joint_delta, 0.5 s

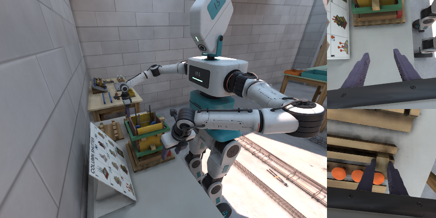R joints 78 56 -102 59 95 -68 1, 514 -495 812, 0 -1 -100, 4 -100 1, 27. L joints 94 70 -100 110 108 -66 -48, 428 241 960, 5 -42 -91, -99 -12 0, 60. Torso joints 401. Base. Camera 632 719 1439, -32 -84 -44, -93 37 -3

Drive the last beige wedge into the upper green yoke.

R621526521572489368276473 L500500500500499501500500 B500500500
